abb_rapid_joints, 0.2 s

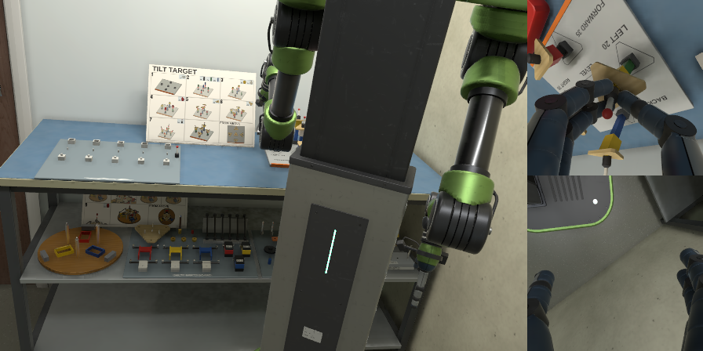R joints 0 -47 123 0 -104 0, 129 -220 758, 21 0 -98, 98 0 21, 126, tips 0 -75 146, 12 74 147, -12 74 147. L joints 23 19 102 -9 -99 -129, 559 387 970, 10 -37 -93, 31 89 -32, 2, tips 0 10 144, 12 -11 146, -12 -7 145. Torso joints 653. Base. Camera -1010 -96 1509, 86 28 -42, 36 -93 12
T_ROB_R: MoveAbsJ [-0.2,-47.4,122.9,0.0,-103.6,0.0], vmax, fine, tool0;
T_ROB_R: g_MoveTo 126.1;
T_ROB_R: Set_thumb [0.0,-74.9,145.6];
T_ROB_R: Set_index [11.5,73.7,146.7];
T_ROB_R: Set_middle [-11.5,73.7,146.7];
T_ROB_L: MoveAbsJ [23.0,19.2,102.3,-9.5,-99.2,-129.4], vmax, fine, tool0;
T_ROB_L: g_MoveTo 1.6;
T_ROB_L: Set_thumb [0.0,10.1,144.0];
T_ROB_L: Set_index [11.5,-10.5,145.9];
T_ROB_L: Set_middle [-11.5,-6.6,145.2];
Set_torso [652.9];
Set_base [0.0,0.0,0.0];

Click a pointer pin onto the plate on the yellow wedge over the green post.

T_ROB_R: Set_index [11.5,73.6,146.8];
T_ROB_R: Set_middle [-11.5,73.6,146.8];
T_ROB_L: MoveAbsJ [21.4,19.3,101.9,-12.6,-99.4,-128.8], vmax, fine, tool0;
T_ROB_L: g_MoveTo 0.0;
T_ROB_L: Set_thumb [0.0,1.0,140.0];
T_ROB_L: Set_index [11.5,-0.2,141.7];
T_ROB_L: Set_middle [-11.5,-1.7,143.6];
